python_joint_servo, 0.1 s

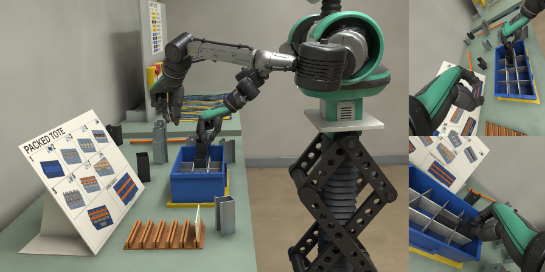R joints 59 29 -86 121 11 -94 88, 411 4 126, 19 -1 -98, 98 -2 19, 0, tips 15 41 124, 24 52 126, 6 52 125, -10 43 56, -22 42 51. L joints 79 71 -71 99 108 -66 -35, 484 265 264, 1 0 -100, -51 86 -1, 24, tips 15 -27 124, 24 -67 125, 6 -66 125, -10 -40 66, -22 -39 59. Torso joints 357. Base. Camera 329 1396 507, 6 -97 -25, -100 -5 -4
right.servo_j([1.038, 0.502, -1.505, 2.120, 0.199, -1.649, 1.535])
right.gripper.move(0.000)
right.move_thumb(0.015, 0.041, 0.124)
right.move_index(0.024, 0.052, 0.126)
right.move_middle(0.006, 0.052, 0.125)
right.move_ring(-0.010, 0.043, 0.056)
right.move_little(-0.022, 0.042, 0.051)
left.servo_j([1.387, 1.233, -1.239, 1.728, 1.878, -1.159, -0.612])
left.gripper.move(0.024)
left.move_thumb(0.015, -0.027, 0.124)
left.move_index(0.024, -0.067, 0.125)
left.move_middle(0.006, -0.066, 0.125)
left.move_ring(-0.010, -0.040, 0.066)
left.move_little(-0.022, -0.039, 0.059)
torso.move(0.357)
base.move(0.000, 0.000, 0.000)

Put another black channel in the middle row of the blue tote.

right.servo_j([1.002, 0.502, -1.539, 2.082, 0.146, -1.605, 1.558])
right.move_thumb(0.021, 0.079, 0.102)
right.move_index(0.018, 0.031, 0.115)
right.move_middle(0.004, 0.032, 0.111)
right.move_little(-0.021, 0.041, 0.051)
left.servo_j([1.386, 1.234, -1.240, 1.729, 1.878, -1.158, -0.613])
left.move_ring(-0.010, -0.040, 0.065)
left.move_little(-0.021, -0.039, 0.060)
